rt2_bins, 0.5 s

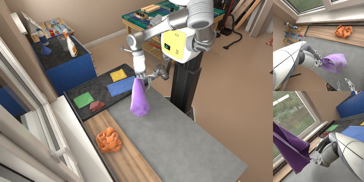R 417 18 160, 69 64 -34, 68 -73 0, 24, tips 15 30 134, 25 71 135, 7 70 135, -12 72 131. L 512 110 412, -28 -19 -94, -49 -81 31, 0, tips 18 -50 134, 25 -59 137, 6 -51 136, -11 -52 132. Base. Camera 945 738 1061, -37 -59 -72, -81 59 -7

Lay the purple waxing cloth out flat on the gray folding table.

0 143 148 122 128 128 120 197 128 128 128 128 128 128 128 128 128 128 128 128 128 128 128 128 128 128 254 128 128 128 128 128 128 128 128 128 128 128 128 128 128 128
